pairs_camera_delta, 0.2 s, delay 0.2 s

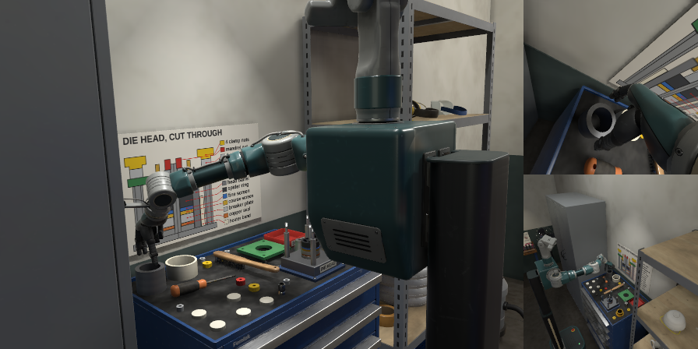R -312 222 1160, 4 99 16, -55 -11 83, 91, tips 15 -6 124, 24 100 125, 7 100 126, -10 40 66, -22 39 59. Base. Camera 496, -4 -99 -16

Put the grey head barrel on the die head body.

position x=+1 y=+5 z=+4 rotation rx=+0.3 ry=-0.1 rz=+0.4 grip=-1 thumb thumb_x=+0 thumb_y=+1 thumb_z=+0 index index_x=+0 index_y=-1 index_z=+0 middle middle_x=+0 middle_y=-1 middle_z=+0 ring ring_x=+0 ring_y=+0 ring_z=+0 little little_x=+1 little_y=+0 little_z=+0 | base forward=+0 left=+0 turn_left=+0.0
